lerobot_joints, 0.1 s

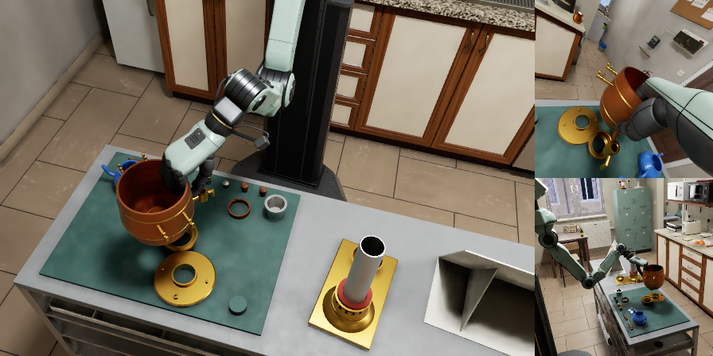R joints -4 25 109 -28 -95 29, 696 -48 234, 13 -9 -99, 78 -60 16, 0, tips 20 44 149, 29 62 151, 6 61 149, -16 66 145. Torso joints 691. Base. Camera 1274 299 1093, -61 -18 -77, -33 94 4
{"j1.pos": -3.8, "j2.pos": 24.8, "j3.pos": 109.0, "j4.pos": -28.5, "j5.pos": -94.9, "j6.pos": 28.7, "grip.pos": 0, "thumb_x.pos": 20.0, "thumb_y.pos": 44.2, "thumb_z.pos": 148.8, "index_x.pos": 28.8, "index_y.pos": 61.6, "index_z.pos": 150.6, "middle_x.pos": 5.7, "middle_y.pos": 61.0, "middle_z.pos": 148.7, "ring_x.pos": -16.1, "ring_y.pos": 66.3, "ring_z.pos": 145.3, "t1.pos": 690.9, "forward.pos": 0.0, "left.pos": 0.0, "turn_left.pos": 0.0}

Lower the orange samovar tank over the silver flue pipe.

{"j1.pos": -6.6, "j2.pos": 25.8, "j3.pos": 110.6, "j4.pos": -29.0, "j5.pos": -96.8, "j6.pos": 28.0, "grip.pos": 0, "thumb_x.pos": 22.7, "thumb_y.pos": 76.5, "thumb_z.pos": 134.8, "index_x.pos": 26.1, "index_y.pos": 45.4, "index_z.pos": 143.6, "middle_x.pos": 5.8, "middle_y.pos": 57.9, "middle_z.pos": 147.1, "ring_x.pos": -15.5, "ring_y.pos": 61.6, "ring_z.pos": 143.4, "t1.pos": 691.2, "forward.pos": 0.0, "left.pos": 0.0, "turn_left.pos": 0.0}
